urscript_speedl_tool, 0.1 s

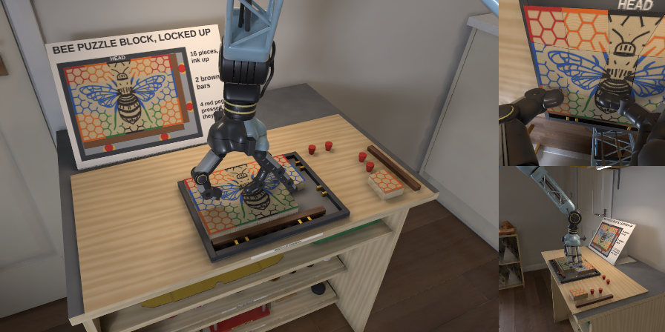R -28 536 590, -8 98 -17, 91 14 40, 50, tips 0 -38 160, 30 125 156, 0 35 162, -30 124 157. Camera 591, 1 62 79, 100 -1 0

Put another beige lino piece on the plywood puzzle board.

speedl(in_tool([0.011, 0.008, 0.043, 0.00, 0.00, 0.00]), a=5)
rq_move(170)
set_thumb([0.000, 0.000, 0.000])
set_index([0.000, 0.014, -0.013])
set_middle([0.000, 0.000, 0.000])
set_ring([0.000, 0.000, 0.000])
